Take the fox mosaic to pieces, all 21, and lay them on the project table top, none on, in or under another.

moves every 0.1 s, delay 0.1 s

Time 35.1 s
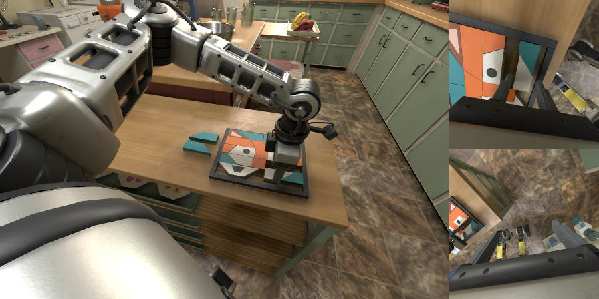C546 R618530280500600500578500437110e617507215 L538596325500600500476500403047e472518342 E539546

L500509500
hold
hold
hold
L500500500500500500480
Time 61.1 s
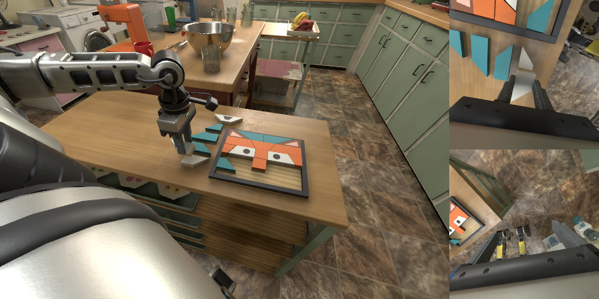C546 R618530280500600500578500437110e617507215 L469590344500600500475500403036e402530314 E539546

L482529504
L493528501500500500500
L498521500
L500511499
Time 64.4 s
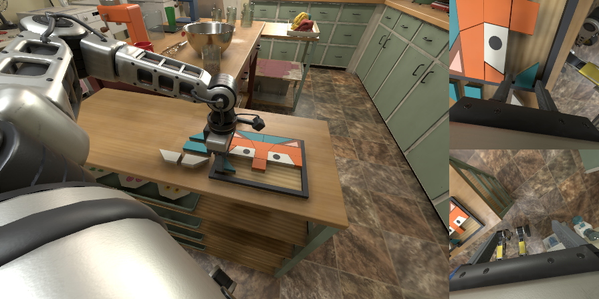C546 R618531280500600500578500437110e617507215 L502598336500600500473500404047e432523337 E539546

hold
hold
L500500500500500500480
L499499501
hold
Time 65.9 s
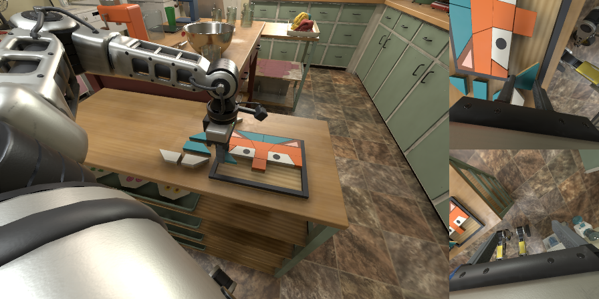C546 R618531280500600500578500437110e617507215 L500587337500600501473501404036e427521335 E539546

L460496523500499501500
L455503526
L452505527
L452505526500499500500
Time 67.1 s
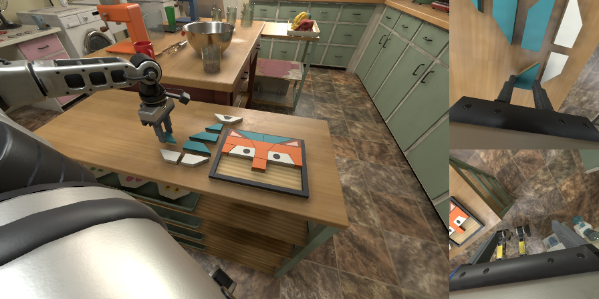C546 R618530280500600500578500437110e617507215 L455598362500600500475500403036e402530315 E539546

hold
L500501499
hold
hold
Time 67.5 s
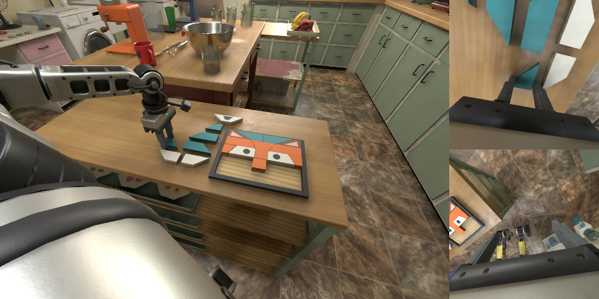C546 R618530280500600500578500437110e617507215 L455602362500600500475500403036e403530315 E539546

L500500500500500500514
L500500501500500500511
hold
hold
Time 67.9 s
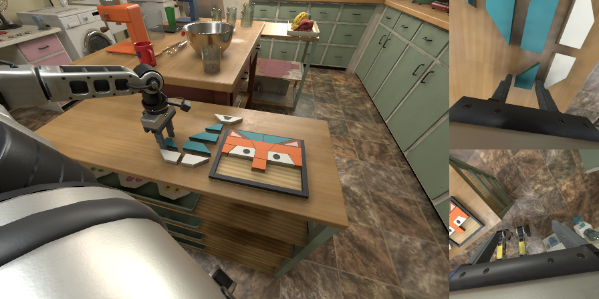C546 R618530280500600500578500437110e617507215 L455602363500600500475500403049e403530315 E539546

L500493499
L501480499
L505475497500502500500
L512481496500507500500
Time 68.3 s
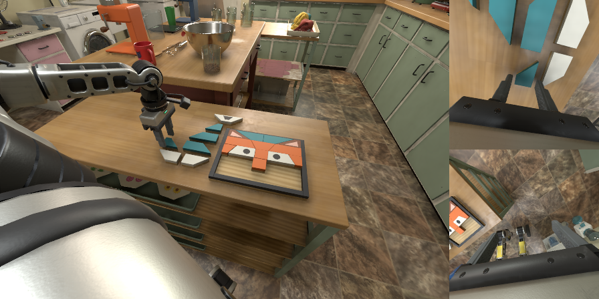C546 R618530280500600500578500437110e617507215 L455597362500600501475501403047e402530314 E539546

L519489495500512500500
L523495493500516500500
L524498491500518500500
L525500490500518500500
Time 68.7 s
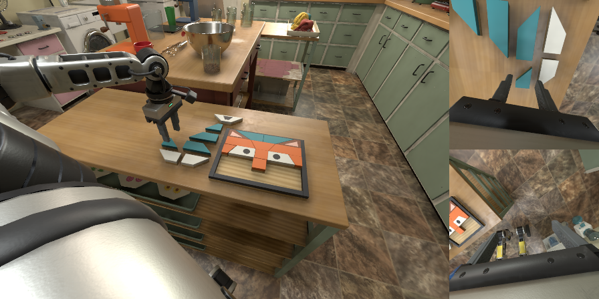C546 R618530280500600500578500437110e617507215 L463592359500600501456501410047e405529318 E539546

L526500490499518500500
L526500490499518500500
L526499490500517500500
L527500490500517500500
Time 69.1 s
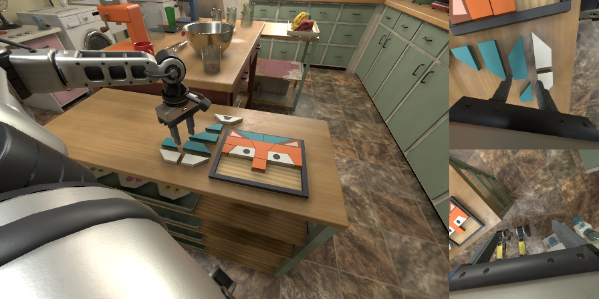C546 R618530280500600500578500437110e617507215 L473592356500600500436500423047e410527323 E539546

L527500490500518500500e518491514
L526500490500518500500e519490514
L525500490500518499500
L525501490500518499500
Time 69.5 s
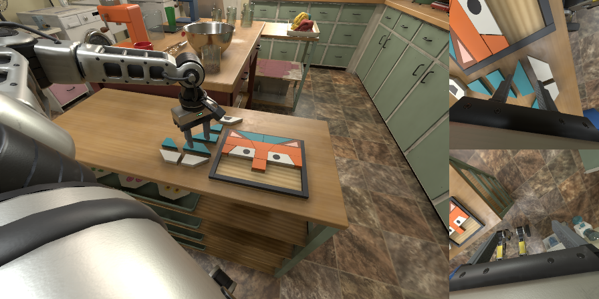C546 R618531280500600500578500437110e617507215 L486592351500600500416500445047e419523331 E539546

L525500490500517500500
L526501490500517500500
L527502490500518500500
L527501490500518500500
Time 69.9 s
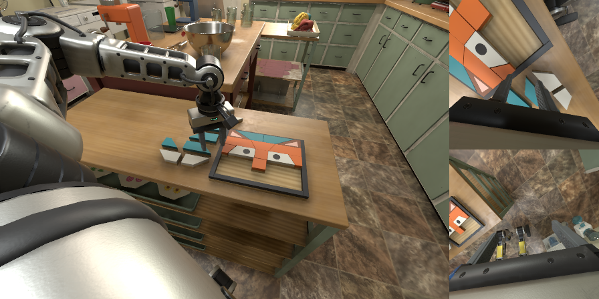C546 R618531280500600500578500437110e617507215 L496593347500600500406500466047e426522335 E539546

L528501490500518500500e528493511
L528501491500518500500e528493510
L527500491500517499500e527496508
L525500491500517499500e525497506
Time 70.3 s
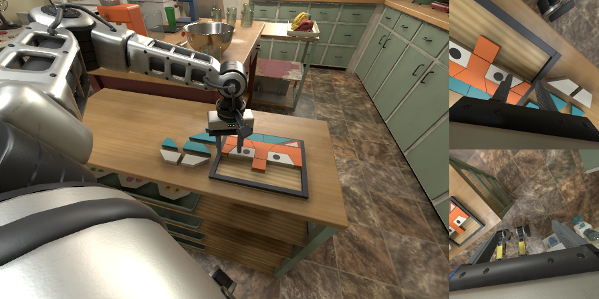C546 R618531280500600500578500437110e617507215 L508594342499600501400499494047e439520339 E539546

L526500490500517500500
L528500489500516500500
L529500489500512500500
L528500490500506500500
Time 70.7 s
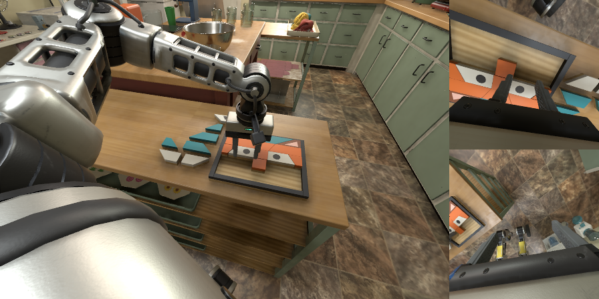C546 R618531280500600500578500437110e617507215 L520593338500600500402500519047e450518342 E539546

L522501492
L512502496
L505502499
hold
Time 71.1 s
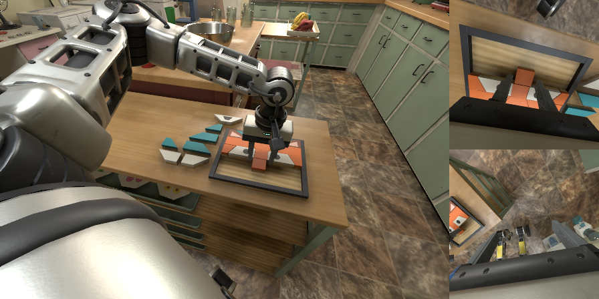C546 R618531280500600500578500437110e617507215 L529594335500600500403499524047e460518343 E539546

hold
hold
L499503499
L499507499
L499513500
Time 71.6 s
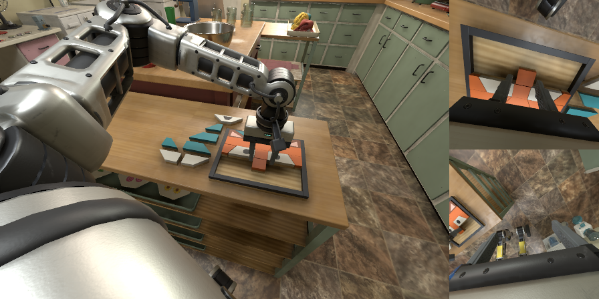C546 R618531280500600500578500437110e617507215 L529594334500600500403500524047e461519343 E539546

L500515500
L499511500
hold
L500500500
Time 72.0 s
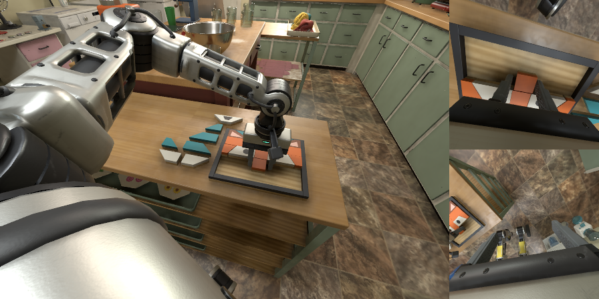C546 R618531280500600500578500437110e617507215 L529600334500600500403500524047e461521343 E539546

hold
L500499500500500500480
hold
hold
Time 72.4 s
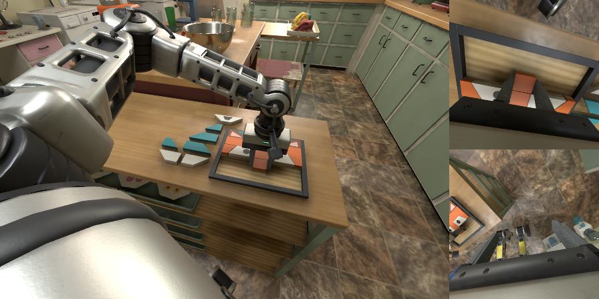C546 R618531280500600500578500437110e617507215 L529600334500600500403500524038e461521343 E539546

hold
L500499500
L500494499
L501488499
L501479500
L499472501500499500500e495485498
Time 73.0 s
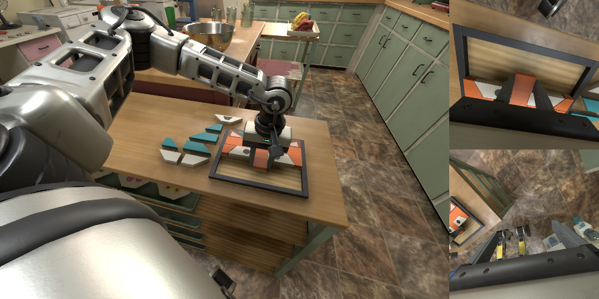C546 R618531280500600500578500437110e617507215 L529596334500600501403500524038e460519343 E539546

L495472504500497500500
L489478507499494500500
L485488509499489500500
L482497511500485500500
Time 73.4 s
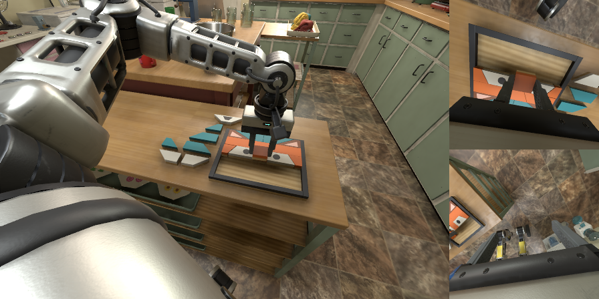C546 R618531280500600500578500437110e617507215 L526585336500600500401500517038e454515342 E539546

L480502512500483500500
L479503513500482500500
L478502513500482501500
L478501513500483501500
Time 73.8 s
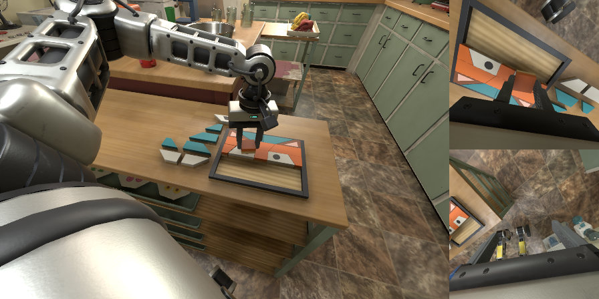C546 R618531280500600500578500437110e617507215 L518586341501600500400501495038e447516341 E539546

L478502514500483500500
L477503515500483500500
L477503515501483500500e480501493
L478502514501483500500
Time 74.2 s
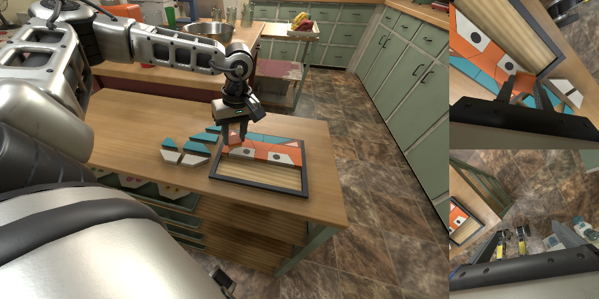C546 R618531280500600500578500437110e617507215 L507587348500600500406500466038e436518338 E539546

L479501513500483500500
L478502514500482501500
L478503514500482501500
L478503514500483500500
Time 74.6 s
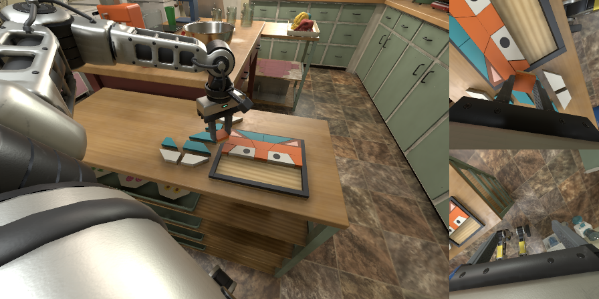C546 R618530280500600500578500437110e617507215 L499587353500600500417500445038e430518336 E539546

L478503514500483500500
L478502515500483500500
L478501515500483500500
L478501515500482500500
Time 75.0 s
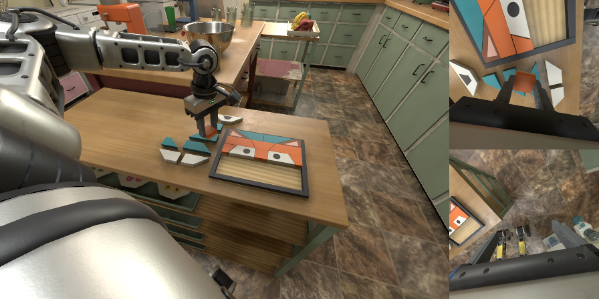C546 R618530280500600500578500437110e617507215 L489588359500600500434500425038e423521333 E539546

L478501514500482500500
L478501514501483501500
L477501514501483501500
L476502514500483500500
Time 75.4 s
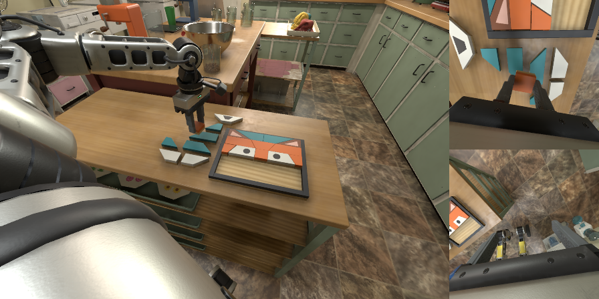C546 R618530280500600500578500437110e617507215 L478589367499600500459500409038e417523329 E539546

L472505518500487500500
L471509520500492500500
L479520513500496500500e497502497
L491529506e502500501
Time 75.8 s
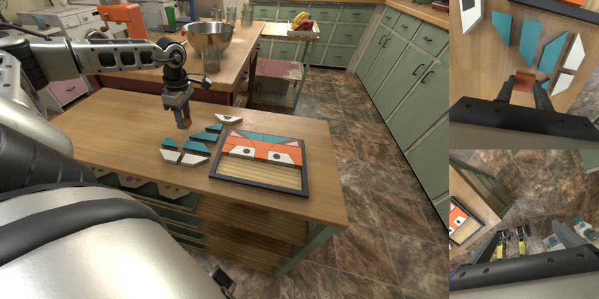C546 R618530280500600500578500437110e617507215 L468591373500600500474500403038e414525327 E539546

L498528502
L500522500
L501512499
hold
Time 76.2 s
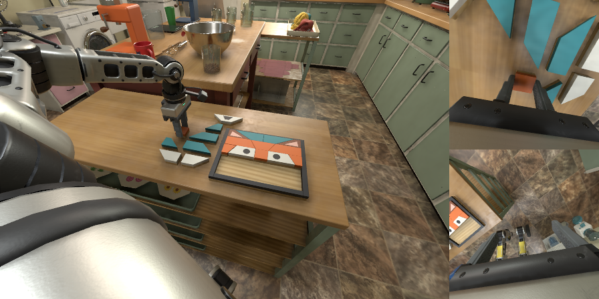C546 R618530280500600500578500437110e617507215 L465603375499600500475500403038e415526328 E539546

L500500500
hold
L500500500500500500515
L500500500500500500509
hold
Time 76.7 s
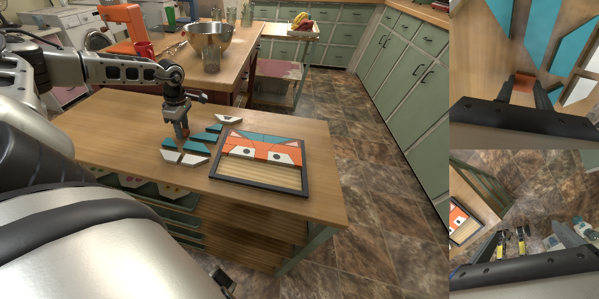C546 R618530280500600500578500437110e617507215 L466603375500600500475500403039e415526328 E539546

hold
L500497500
L501486500
L505476498
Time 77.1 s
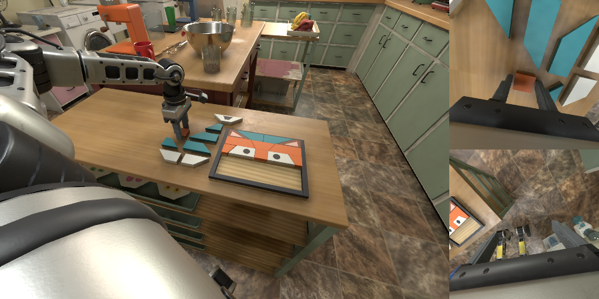C546 R618530280500600500578500437110e617507215 L466601375500600500475500403047e415526327 E539546

L520477489499500500500
L536484481498500500500
L546492477498500501500
L548498477498500501500e529489518
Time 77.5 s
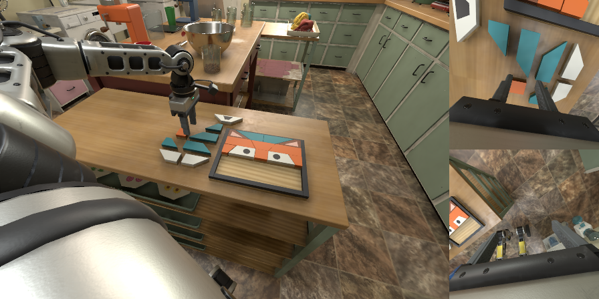C546 R618530280500600500578500437110e617507215 L476594369500600499475499403047e417524329 E539546

L548500477498500500500
L549500477498500500500
L549500475497500500500
L548499475
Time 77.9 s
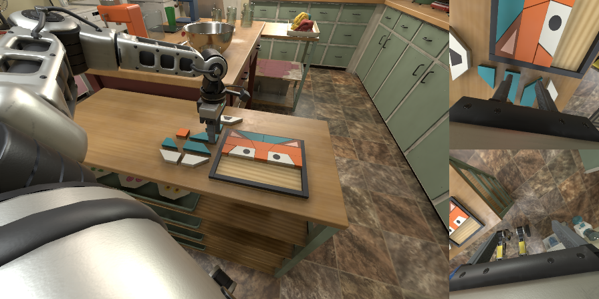C546 R618531280500600500578500437110e617507215 L500594358498600495475495403047e435520338 E539546

L540498478499500500500e534494510
L529498483499500500500e526494506
L517500491
L507502497
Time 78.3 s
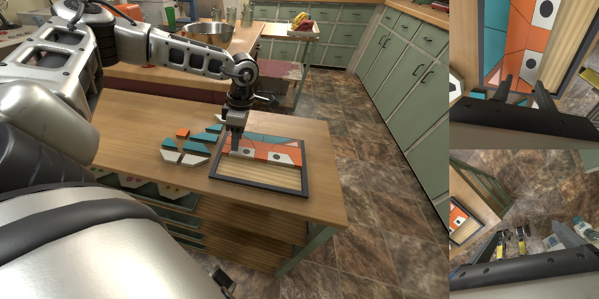C546 R618530280500600500578500437110e617507215 L513593350498600494476494403047e446518341 E539546

L502502499
hold
hold
hold
L500507500
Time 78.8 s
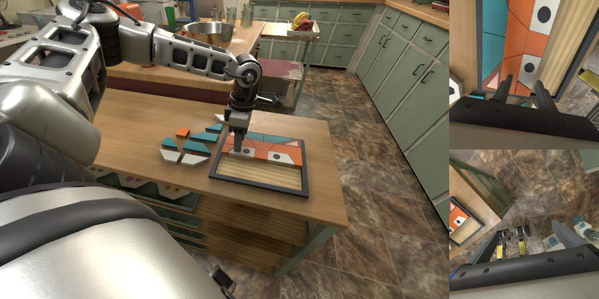C546 R618530280500600500578500437110e617507215 L514593350498600494476494403047e447518341 E539546

L499513499
L497511493
L495504486
L493502481
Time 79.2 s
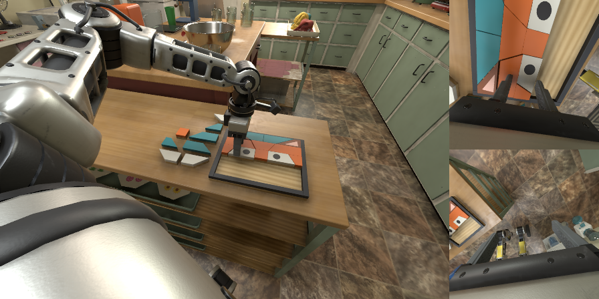C546 R618530280500600500578500437110e617507215 L514597348498600494475494403047e447519342 E539546

L493502480
L493502479
L494502482
L497502495
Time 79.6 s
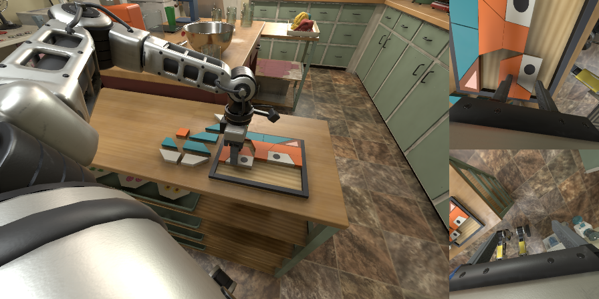C546 R618530280500600500578500437110e617507215 L511597339499600495475495403047e443519341 E539546

L501502508
L503502516
L503501516
L502496510
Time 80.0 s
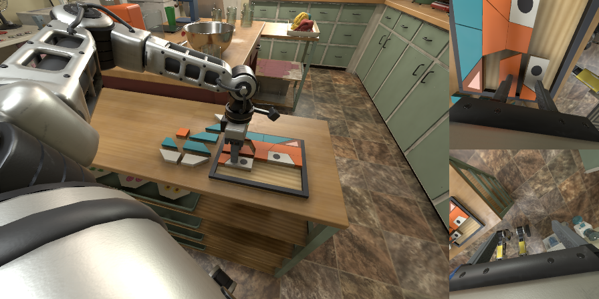C546 R618530280500600500578500437110e617507215 L512597343499600494475494403047e444520341 E539546

L501491506501500500500e500492499
L503491514504500499500
L504494523506500499500
L504498519504500499500
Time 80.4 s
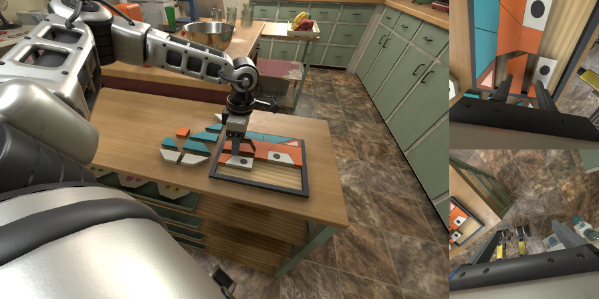C546 R618530280500600500578500437110e617507215 L513593349499600498475497403047e445517341 E539546

L503499508
hold
hold
hold
L506502499500497500500
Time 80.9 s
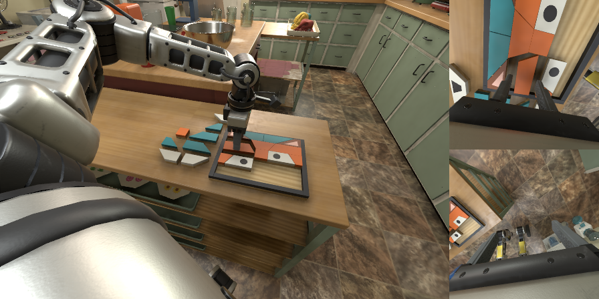C546 R618530280500600500578500437110e617507215 L514593352500600500475500403047e446517341 E539546

L511503498500495500500
L508504498
L502505499
L499510499
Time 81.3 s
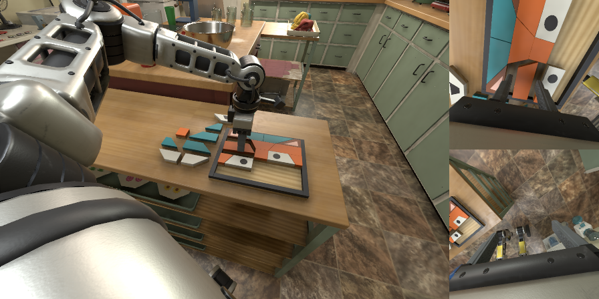C546 R618530280500600500578500437110e617507215 L517594351500600500480500402047e449518342 E539546

L499515500
L500511500
L500504500
hold
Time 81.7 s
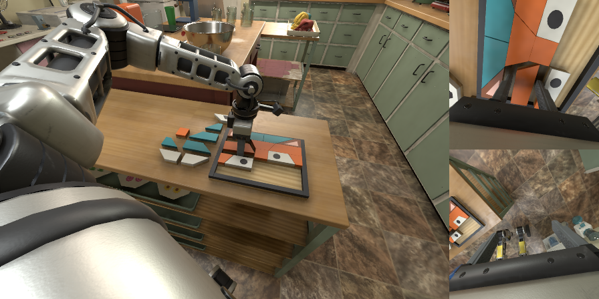C546 R618530280500600500578500437110e617507215 L517599351500600500480500402047e449519342 E539546

hold
L500500500500499500480
hold
hold
hold
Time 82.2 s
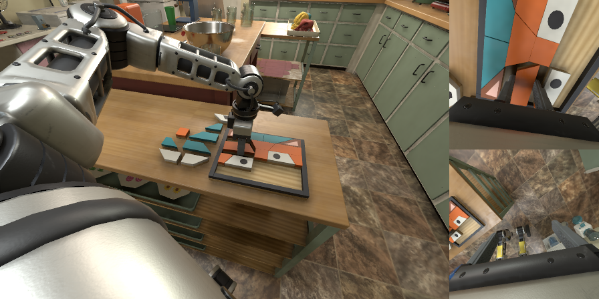C546 R618530280500600500578500437110e617507215 L517599351500600500480500402036e449519342 E539546

L500497500
L500491501
L500483501
L500474500
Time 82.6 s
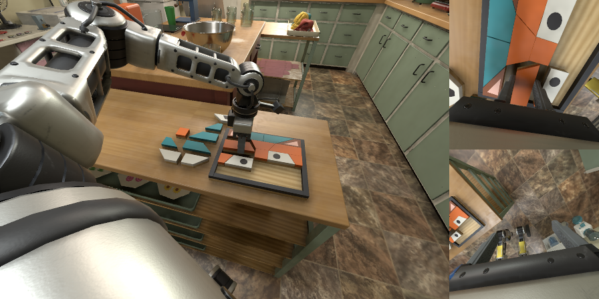C546 R618530280500600500578500437110e617507215 L517596351500600500480500402036e449519342 E539546

L494471504
L484476514500501500500
L472486525
L463497531500501500500e474502493
